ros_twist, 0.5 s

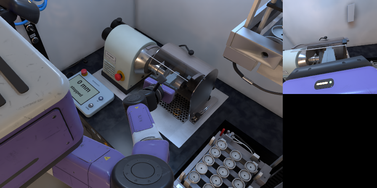R 836 -105 338, 95 15 -26, 16 -99 0, 0. Camera 305 -436 982, 45 44 -78, 71 -71 1

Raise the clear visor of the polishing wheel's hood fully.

twist: {linear: {x: 0.071, y: -0.001, z: 0.102}, angular: {x: 0.00, y: 0.00, z: 0.00}}
gripper: {position: 0.000}
